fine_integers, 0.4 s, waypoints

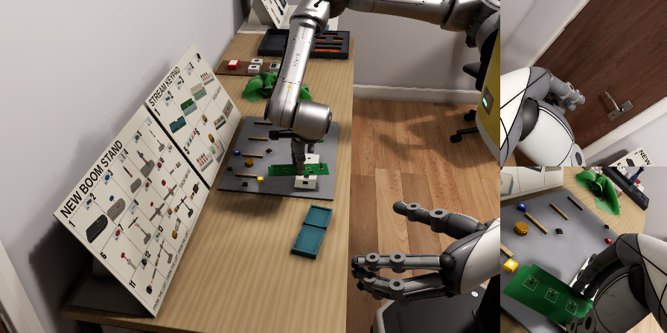R 535 -105 91, 0 -4 -100, 6 -100 4, 31, tips 14 24 134, 26 70 136, 7 73 136, -12 46 60. L 439 467 387, 84 -51 -20, -50 -86 10, 104, tips 9 10 133, 25 -112 135, 6 -113 135, -11 -113 131. Base. Camera 558 898 794, 9 -81 -58, -100 -8 -3
53537,-10531,9104,31048,901,24,3118,1426,2446,13433,2582,7024,13565,706,7344,13577,-1152,4623,5985,43902,46658,38734,21090,-4711,16756,10370,877,989,13310,2491,-11245,13485,647,-11255,13531,-1139,-11324,13129,0,0,0

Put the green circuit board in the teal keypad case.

52162,-3876,9005,30064,7878,130,1649,1526,3546,13232,2487,6417,13398,680,6892,13432,-1155,4626,5978,43892,46661,38738,21096,-4722,16755,10370,877,987,13310,2493,-11248,13484,647,-11251,13532,-1140,-11324,13129,-8,13,2
